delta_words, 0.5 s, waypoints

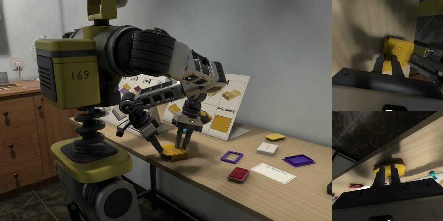R -31 417 977, 46 87 19, -37 0 93, 16. L 53 423 1010, -28 95 -11, -89 -30 -34, 22. Base. Camera 461, 0 27 96, 100 1 0

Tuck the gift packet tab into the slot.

R left 4 down 3 near 1 L down 1 tipaway 0 close 1 B500500500
